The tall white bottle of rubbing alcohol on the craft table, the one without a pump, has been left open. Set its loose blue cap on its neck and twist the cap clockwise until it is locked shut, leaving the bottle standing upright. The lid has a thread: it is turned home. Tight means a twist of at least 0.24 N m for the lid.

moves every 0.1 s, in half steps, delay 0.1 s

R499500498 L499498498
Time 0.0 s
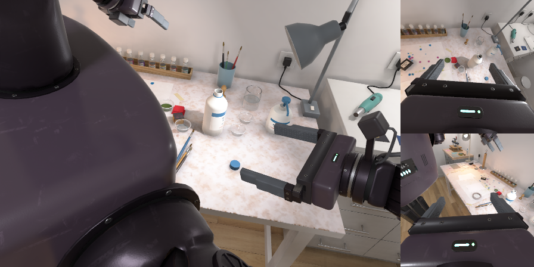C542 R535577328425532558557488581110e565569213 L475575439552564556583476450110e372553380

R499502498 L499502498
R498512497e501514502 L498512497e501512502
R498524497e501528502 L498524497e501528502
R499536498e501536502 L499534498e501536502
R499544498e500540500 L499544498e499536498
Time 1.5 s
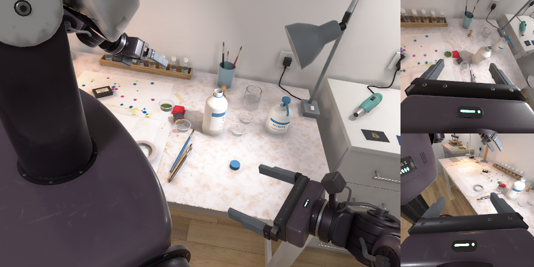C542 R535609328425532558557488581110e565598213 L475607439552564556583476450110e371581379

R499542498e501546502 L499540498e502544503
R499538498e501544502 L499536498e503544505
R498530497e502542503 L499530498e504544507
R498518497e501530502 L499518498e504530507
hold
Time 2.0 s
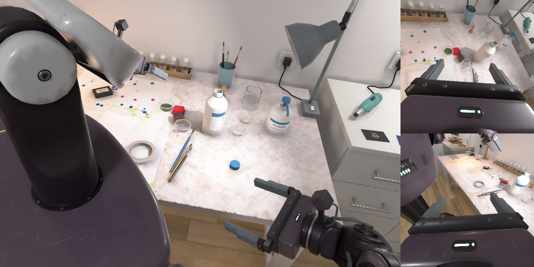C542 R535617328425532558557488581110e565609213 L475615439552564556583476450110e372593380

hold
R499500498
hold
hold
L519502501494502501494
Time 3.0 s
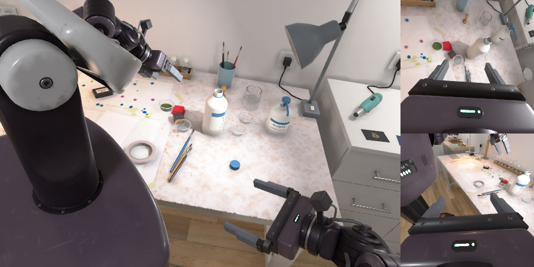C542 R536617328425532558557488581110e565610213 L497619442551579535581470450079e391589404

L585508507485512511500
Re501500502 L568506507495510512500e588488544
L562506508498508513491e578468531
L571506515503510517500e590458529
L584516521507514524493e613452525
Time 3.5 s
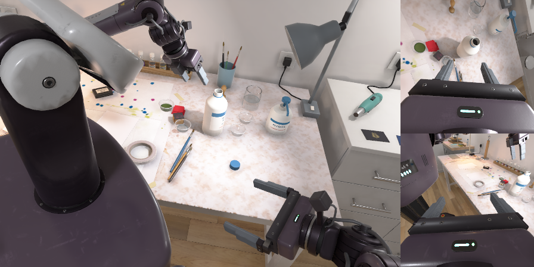C542 R535617328425532558557488581110e565609213 L516621446544586526579477444067e417584418

L581524529512514525500e615454515
L567526533514512524500e603458503
L544522528513508518500e579464496
L521516520510504513500e548482495
L506510510506502506500e526490497
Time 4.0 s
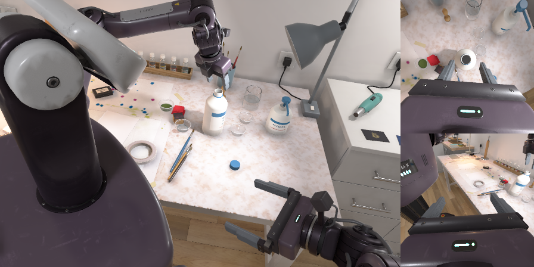C542 R536617328425532558557488581110e565609213 L532628454527591532576500435060e441574419

L502504503e510492497
Le503494498
L499500498
hold
hold
hold
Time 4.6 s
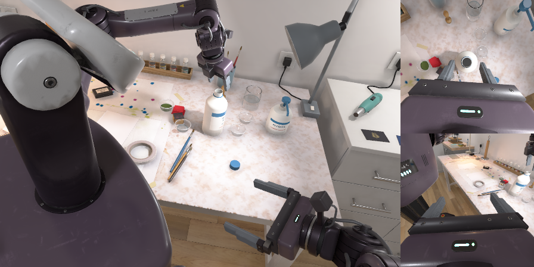C542 R536617328425532558557488581110e565609213 L532628454527591532576500435060e442573419

hold
hold
L496498498
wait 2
L500508500
L502520503e504500500
L502532508e506498499
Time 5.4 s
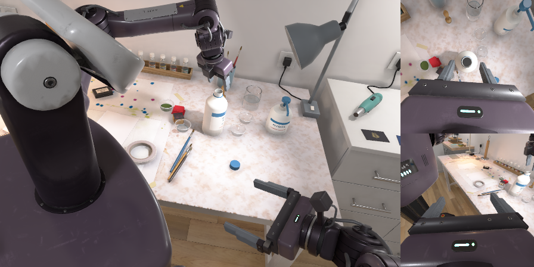C542 R536617328425532558557488581110e565609213 L532630455527591532576500435060e441573419

L504536507500500500490e507504500
L503528505
L501518502500500500460
L500508500500500500460
L499502498500500500460
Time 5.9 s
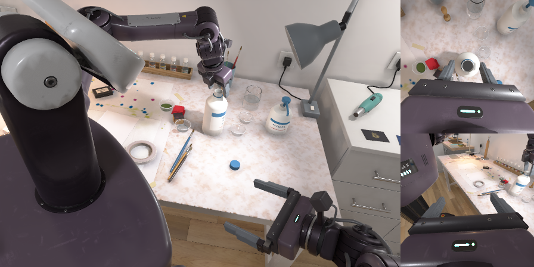C542 R536617328425532558557488581110e565609213 L533637456527591532576500435055e442574419

L499498498499500498460
L499498498499500498467
hold
hold
hold
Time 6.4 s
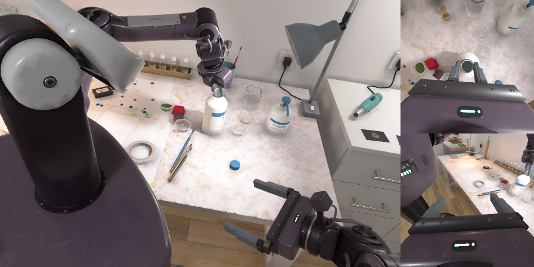C542 R536617328425532558557488581110e565609213 L533637456527591532576500435029e442574419

hold
L499484494500502500500
L502472487500504500500
L507474468502506499500
L510488453502506499500e502488496
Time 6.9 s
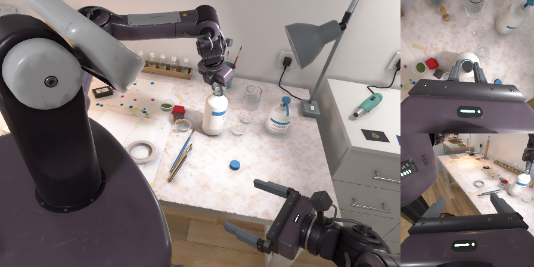C542 R536617328425532558557488581110e565609213 L534634453528591531574500433029e442573419

L507500459500506500500e504486495
L504508475500504500500e505492497
L500512488e504500500
L499510498e503502501
L497508499
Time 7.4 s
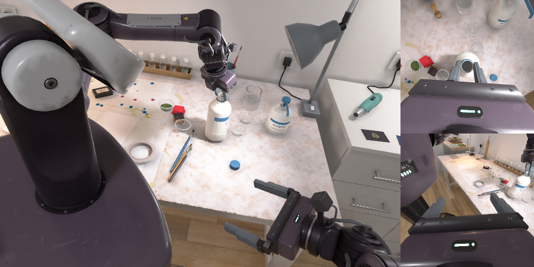C542 R536617328425532558557488581110e565609213 L536636447529591531572500431029e442571419

L497504499
hold
hold
L498498497
hold
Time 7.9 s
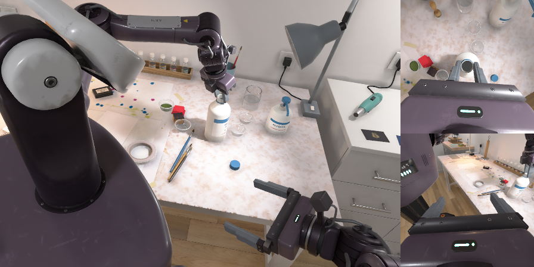C542 R536617328425532558557488581110e565609213 L536637447529591531572500431029e442572419

hold
hold
L499498498500500500530
hold
hold
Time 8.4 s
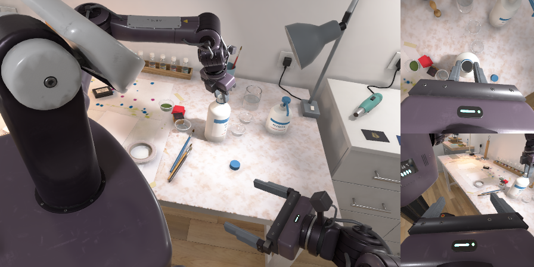C542 R536617328425532558557488581110e565609213 L536637447529591531572500431029e442571419

L497498499
hold
hold
L495490496497496499500
L491476492492486498500
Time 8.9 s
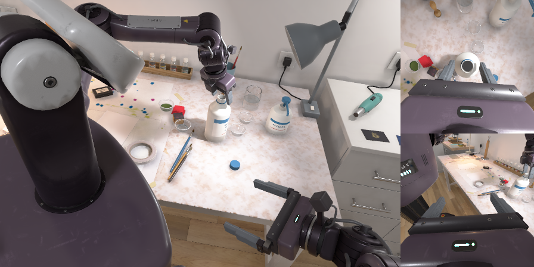C542 R536617328425532558557488581110e565609213 L535637447529591530573500432059e442571419

L475478477486472496500e496476493
L456498459479456496500e481470490
L441522446476450495500e471480494
L436544445477450497500e468502500
L439558445478450499500e471518505
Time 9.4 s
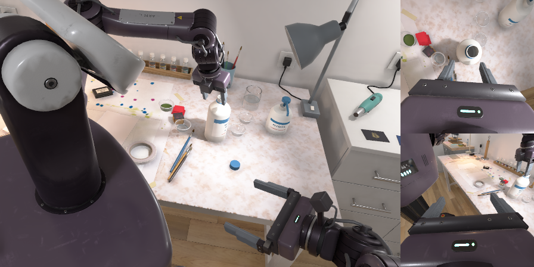C542 R536617328425532558557488581110e565609213 L524639436522595523593486466059e435567417

L443566445478450499500
L462564441479446500500
L488562435476436502500
L522554439476432502500
L557538447480434505500e595494496
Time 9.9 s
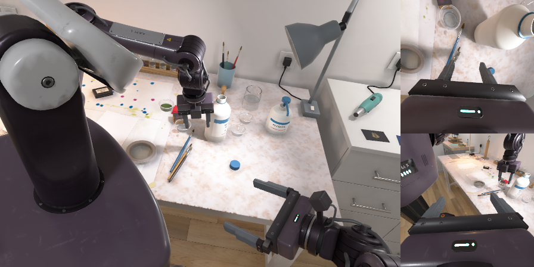C542 R535617328425532558557488581110e565609213 L518656420512599512596485524059e438573419

L579522457482442505500e616478482
L589512465487448505500e617488475
L590510472489454504500e609502470
L588516473490456506500
L579524478491460505500
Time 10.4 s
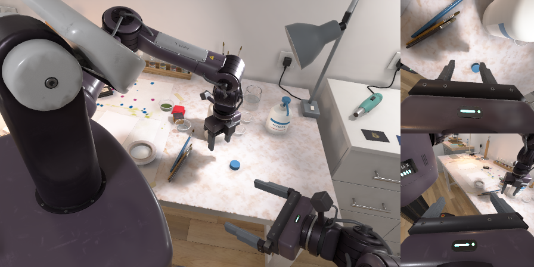C542 R536617328425532558557488581110e565609213 L542662411502600503573497569059e469572412

L561538481495470503500
L535540489498482501500
L512530498500492500500
L500518500499498498500
L496508500
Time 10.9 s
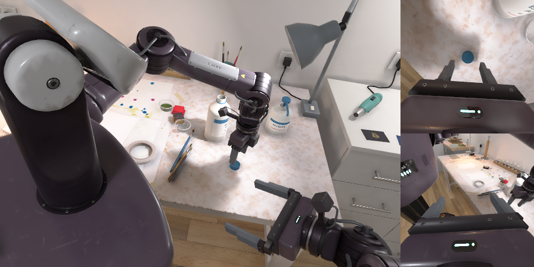C542 R536617328425532558557488581110e565609213 L552671408500600500561500580059e481579407

hold
L498500501
hold
hold
hold
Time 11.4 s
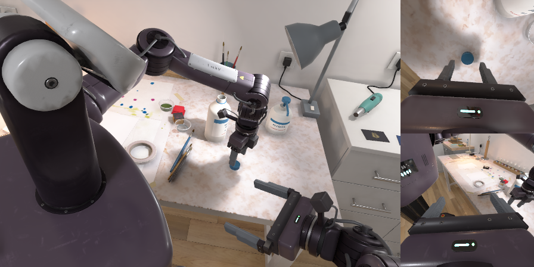C542 R536617328425532558557488581110e565609213 L552671408500600500561500579059e481579408

hold
hold
L496498500
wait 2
L498498501
hold
L497500499
L496510500
L496522500
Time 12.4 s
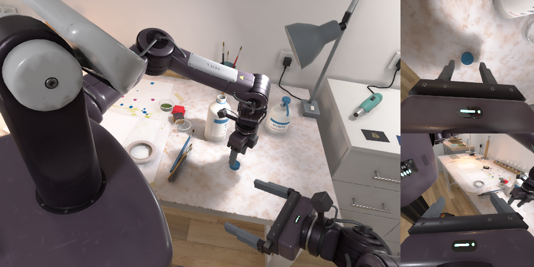C542 R536617328425532558557488581110e565609213 L552672409500600500561500579059e481579408

L497534502
L497540502500500500492
L497532502
L497520499500500500460
L497510499500500500460
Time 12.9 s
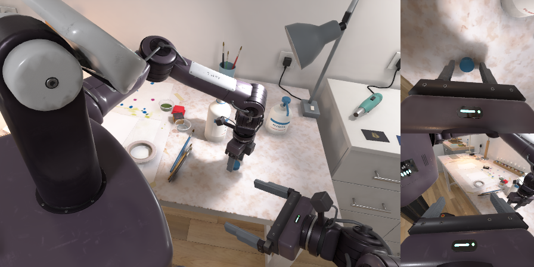C542 R536617328425532558557488581110e565609213 L551681409500600500561500579058e482584408

L497502499502500499460
L497500499502500499460
L497500499500500500490
L497500499500500500490
L497500499500500500490
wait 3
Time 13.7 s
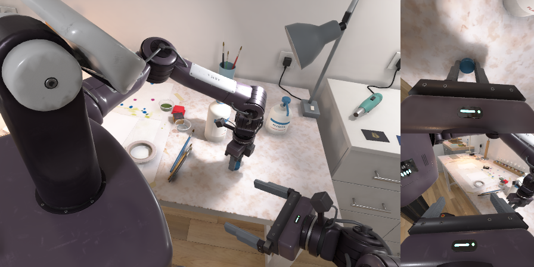C542 R536617328425532558557488581110e565609213 L551681409500600500561500579034e482584408

hold
R497506518500506500500 L495480499
R497514539497512499500 L491460501501498497500
R494522561496518500500 L490438510503486494500e480468509
R495528579495524499500 L488424523507474492500e466458513
R496534590495526499500 L490414538511462487500e460460514
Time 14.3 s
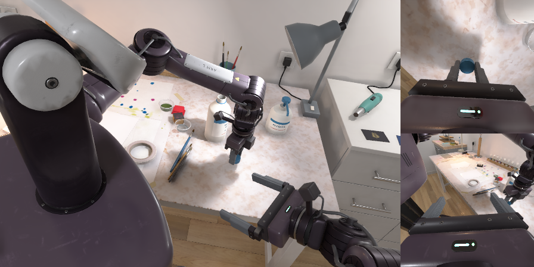C542 R535623343434534567569491572110e568616220 L549667412505600505549493587034e476577410

R497536596496528500500 L492414551512452481500e456456511
R497536596496530500500 L493416560510444481500e457460509
R497536596496530500500 L492418562505440481500e464464505
R497536596498530501500 L492420562501440481500e474464499
R499538595498532501500 L492422562496440484500e484470496
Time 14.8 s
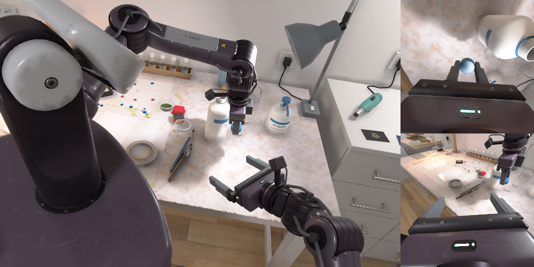C542 R535633367452536580584494553110e570629240 L548646427516597516500484599034e464566412

R498536593498532501500 L487424563491436492500e501470486
R498534593498530501500 L482428561485434497500e518464476
R501536594499530503500 L472438555480434502500e532462468
R501536594499532503500 L462452550477434508500e543470462
R500536592499530503500 L456480537479442512500e545490470
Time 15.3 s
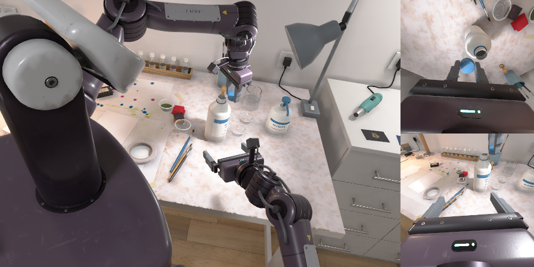C542 R534643394476536590596497527110e565639260 L541629444508599508440498580034e468557406

R502534591501528502500 L456506520484454512500e538508485
R502534591504528502500 L468524509489470509500e528516496
R502534591504526502500 L485524502494484506500e523514496
R503530581501520502500 L495514496498492504500
R504522567501516502500 L499504494
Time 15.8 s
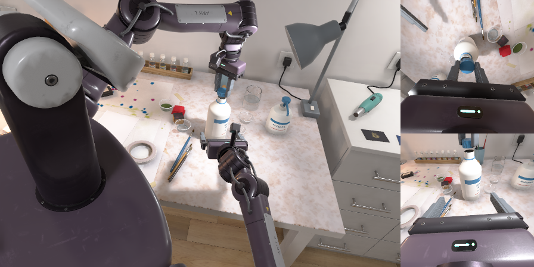C542 R534653422497535594600500503110e555644281 L535633448500600500421500562034e473558405

R504514546503510501500
R503508529503506501500
R502502512
R501500502
hold
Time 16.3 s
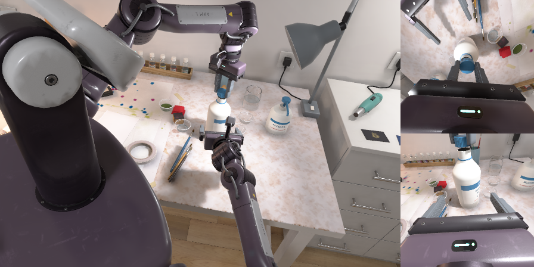C542 R535655428500534594600500499110e551644287 L535633447500600500421500562034e472558405

hold
hold
hold
R500496496 L500498496
L500498493
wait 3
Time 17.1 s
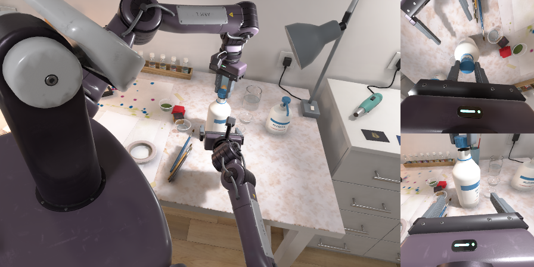C542 R535655427500534594600500499110e551644287 L535633447500600500421500562034e473558405

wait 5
R499500510 L496502493
R500504523 L497504490
R500508537 L496504493
R501510546500502500500
R501508550 L498502497
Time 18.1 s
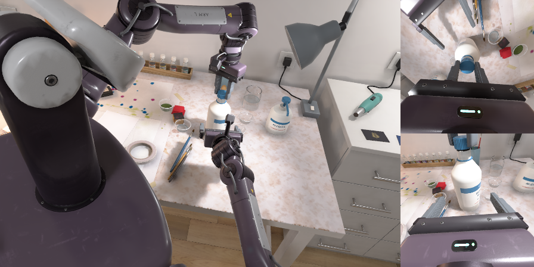C542 R535657434501534594600500499110e548641294 L535634446500600500421500562034e471558405

R501508550 L498504497
R502506547 L497506495
R500506544500500500490 L497508495
R500504532 L498508497
R499502519 L500508496
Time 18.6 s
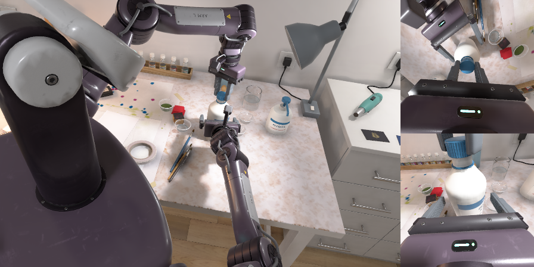C542 R535659448501534594600500499110e542635307 L535636446500600500421500562034e471559406

L500506496
L500504496
R501498497
R500498500
R500498500500500500460 L498502497
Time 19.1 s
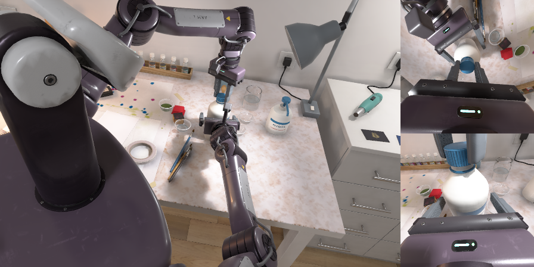C542 R535660450501534594600500499100e541634308 L535637446500600500421500562034e471559406

R499498498500500500460
R501498497502500499460
R501496497502500499490
R501496497500500500490
R501496497500500500490
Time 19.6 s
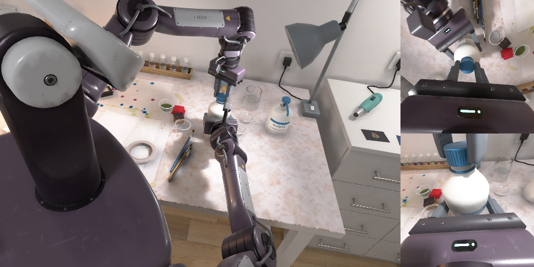C542 R535660451501534594600500499080e541634308 L535637446500600500421500562034e471559406

hold
hold
L498502497500524500500
L498502497500550500500
L497502495500576500500
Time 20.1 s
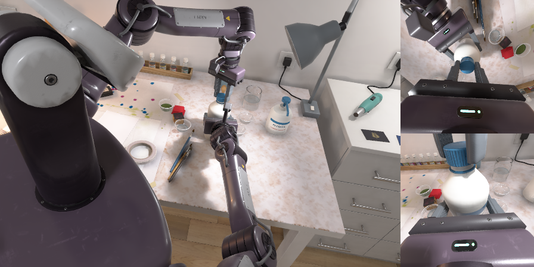C542 R535660451501534594600500499080e541634308 L535637446500600500430501571034e471559406

L497502495500594500500e508484486
L498502497500602500500
L498502497500604500500e509502495
L498502497500606500500e507510500
L498502497500604500500e509508499
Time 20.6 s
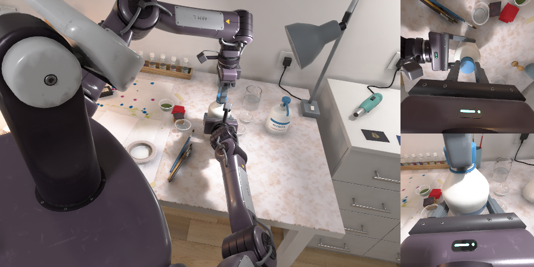C542 R535660450501534594600500499080e541634308 L535637446500600500512500599034e471556404

L498502497500604500500e509508499
L497502495500606500500e509508499
L497502495500604500500e508506498
L498502497500604500500e508506498
R498498497500500500500 L500502496500606500500e509508499
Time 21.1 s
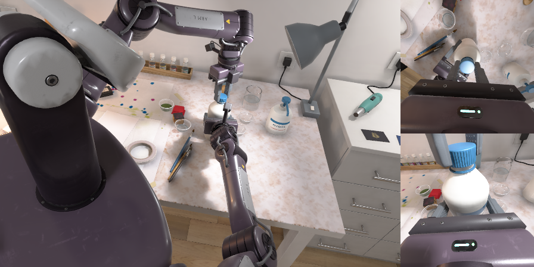C542 R535660450501534594600500499080e541634308 L535637447500600500590500544034e471556404

L499502494500604500500e509508499
L499502494500604500500e510510501
L497502495500604500500
L498502497500604500500e509508499
L499502494500604500500e513512502
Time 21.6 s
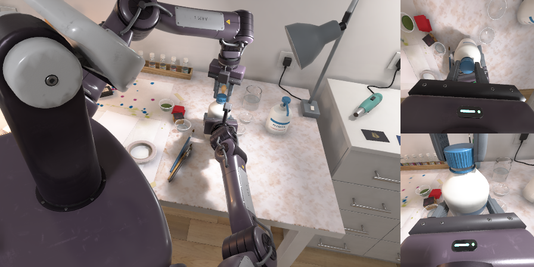C542 R535660450501534594600500499080e541634308 L535637446500600500580500441034e471556404

L500502496498604501500e511510498
L499502494498604501500e511508498
L497502495500604500500
L497502495500604500500e509506499
L497502495500594500500
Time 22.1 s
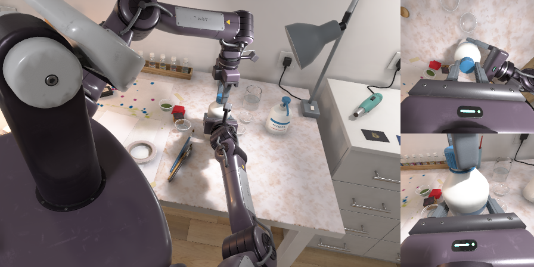C542 R535660450501534594600500499080e541634308 L535637446500600500504500400034e471556404

L498502497498580501500e511510498
L497502495500568500500
L498502497500556500500e510510501
L498502497500544500500
L498502497501536502500
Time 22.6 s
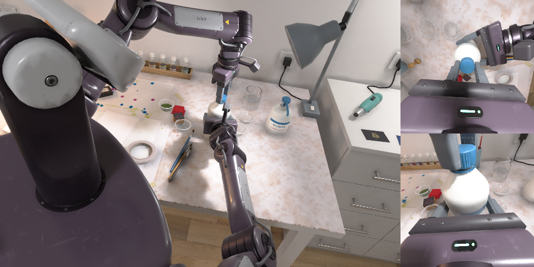C542 R535660450502534594600500498080e540634308 L535637446501600500440500420034e471556404

L498502497501532502500
L498502497500528500500
L498502497500520500500
hold
hold
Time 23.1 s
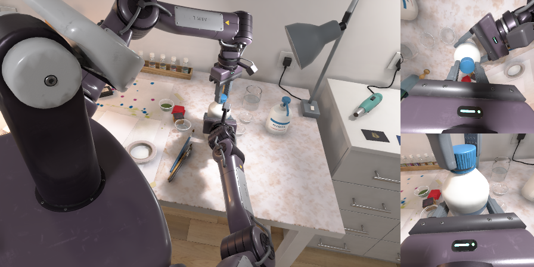C542 R535660450504534594600500496079e540634308 L535637446500600500429500430034e471555404

L498498497500500500500
hold
hold
hold
R500496496500496500532 L500498496500504500531
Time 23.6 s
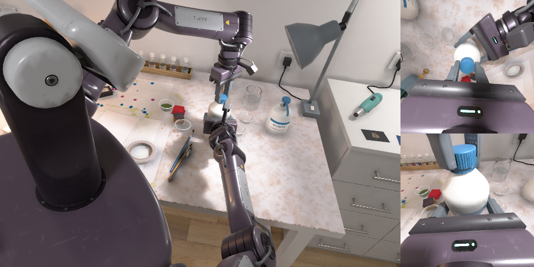C542 R535660451503534594600500497079e540634308 L535637446500600500430500429034e471555404

hold
hold
hold
hold
R498498497
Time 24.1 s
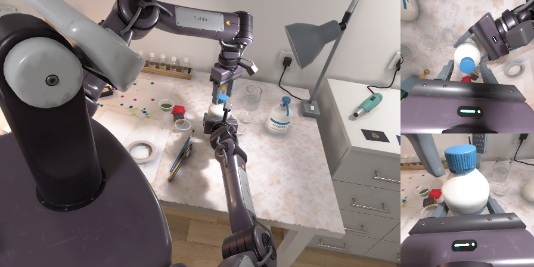C542 R535660450501534594600500499103e541634308 L535637446500600500429500430065e471555403

hold
hold
hold
R499496487 L499486498505504497500
R497494471 L499470498509506492500e477494508
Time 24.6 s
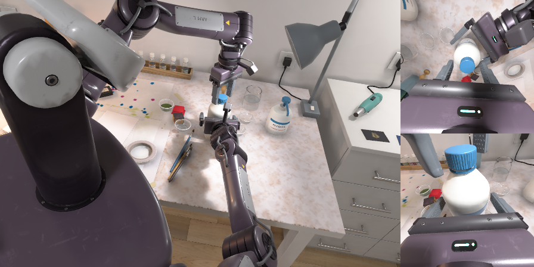C542 R535660450501534594600500499110e541634307 L535637446501600501428502431065e470554404

R498494453 L492452491515504487500e444488518
R497492439 L484440484521500481500e416476518
R497486430 L468444468524500477500
R498484425 L452458449523500475500e378502524
R497484423 L451468447520500479500e390520521
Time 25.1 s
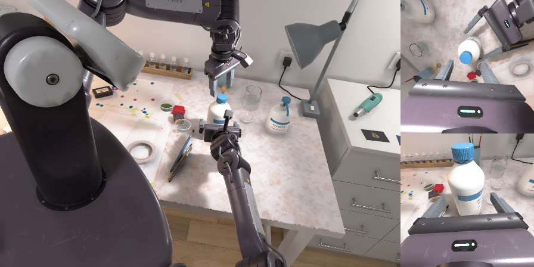C542 R535657433501534594600500499110e550642292 L529623440520596520429528435065e442550409

R499480427 L458476455518500483500
R502480435 L471486466512500489500
R500484444 L482492476508500493500
R499486459 L490496487
R499490475
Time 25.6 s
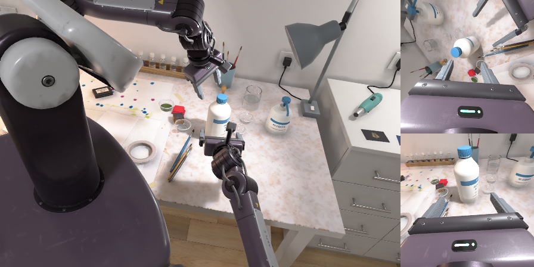C542 R535653417501534594600500499110e555645278 L522620432529591531433542439065e428554410

R499494487 L499498498500500500500
hold
R501498497
hold
hold
